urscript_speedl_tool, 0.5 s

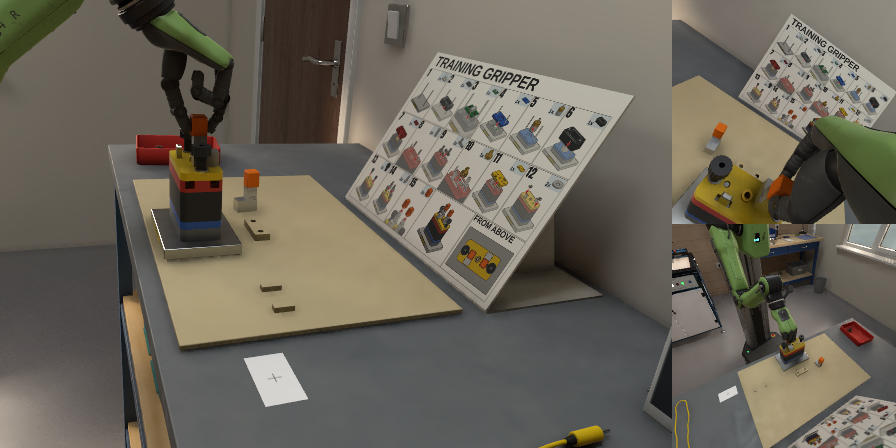R -160 166 749, -1 100 2, 93 0 37, 6, tips 15 32 124, 15 62 125, 7 45 63, -10 43 56. Base. Camera 340, 3 36 93, 100 -9 0

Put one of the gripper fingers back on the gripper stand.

speedl(in_tool([0.000, 0.000, 0.000, 0.00, 0.00, 0.00]), a=5)
rq_move(221)
set_thumb([-0.004, -0.035, 0.007])
set_index([-0.003, 0.033, 0.008])
set_middle([0.000, 0.000, 0.000])
set_ring([0.000, 0.000, 0.000])
set_base([0.000, 0.000, 0.000])
